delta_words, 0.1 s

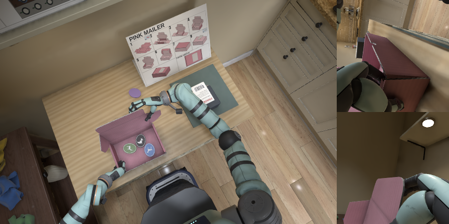R -123 833 216, -61 50 -61, -74 -65 20, 67, tips 12 0 105, 17 80 105, 3 80 105. L -241 1024 15, -21 86 46, -91 1 -42, 3, tips 10 -31 104, 17 -46 104, 0 -47 104. Base. Camera 1940, 0 96 27, 100 0 0

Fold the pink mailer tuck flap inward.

R left 3 down 2 tipaway 1 open 3t500498500i500501500m500501500 L left 1 down 9 away 1 tipnear 1 close 3t508464478i499523487m504514493 B500500500
